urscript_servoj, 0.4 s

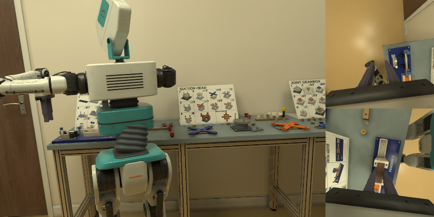R joints 97 0 -93 93 -83 87 20, 364 75 136, 0 -1 -100, -95 31 0, 24. L joints 81 93 -70 126 -83 99 -74, 311 403 168, 0 0 -100, 95 -31 0, 38. Torso joints 367. Base. Camera -1137 151 434, 94 -28 -18, -30 -95 -5
servoj([1.6949, 0.0076, -1.6214, 1.6315, -1.4486, 1.5218, 0.3564]) # right
rq_move(207) # right
servoj([1.4191, 1.6235, -1.2211, 2.2032, -1.4454, 1.7219, -1.2997]) # left
rq_move(180) # left
set_torso([0.367])
set_base([0.000, 0.000, 0.0000])

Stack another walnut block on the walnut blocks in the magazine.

servoj([1.6782, 0.0077, -1.6379, 1.6348, -1.4664, 1.5050, 0.3588]) # right
rq_move(255) # right
set_base([0.000, 0.000, 0.0002])
